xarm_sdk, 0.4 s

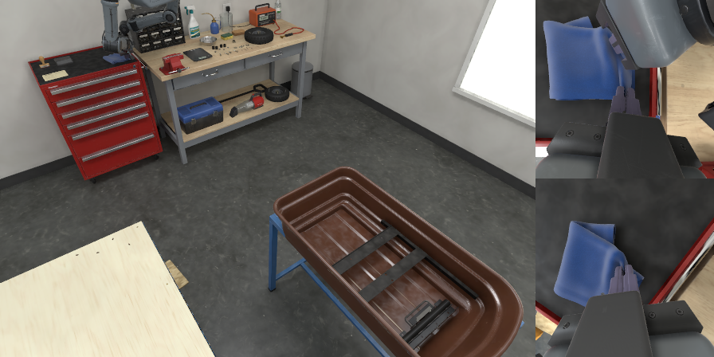R 545 -32 999, 40 17 -90, 39 -92 0, 4. L 453 -11 994, 57 -33 -75, -43 -90 6, 5. Base. Camera -1779 1496 2049, 40 -62 -68, -84 -55 0
right.set_servo_cartesian([544.9, -31.5, 999.2, 180.0, -25.5, 22.7])
right.set_gripper_position(35)
left.set_servo_cartesian([453.5, -10.8, 994.4, 175.0, -41.2, -22.3])
left.set_gripper_position(47)
base.move(0.0, 0.0, 0.0)

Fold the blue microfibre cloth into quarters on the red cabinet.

right.set_servo_cartesian([545.6, -27.8, 991.7, 180.0, -25.6, 22.5])
right.set_gripper_position(15)
left.set_servo_cartesian([453.7, -8.0, 986.5, 179.7, -41.3, -24.5])
left.set_gripper_position(60)
